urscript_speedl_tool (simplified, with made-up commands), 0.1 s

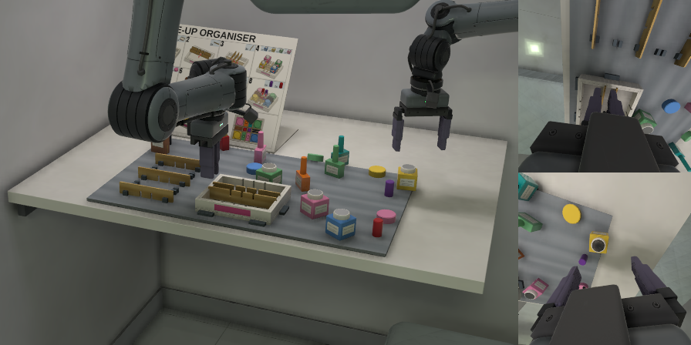R 375 642 1648, 0 100 0, 99 0 14, 94. L -87 684 1566, 0 100 0, 33 0 95, 16. Base. Camera 767, 1 40 92, 100 -3 0

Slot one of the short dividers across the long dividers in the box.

right: speedl(in_tool([0.000, 0.000, 0.000, 0.00, 0.00, 0.00]), a=5)
right: rq_move(0)
left: speedl(in_tool([0.149, -0.062, -0.007, 0.00, 0.00, 0.00]), a=5)
left: rq_move(213)
set_base([0.000, 0.000, 0.00])
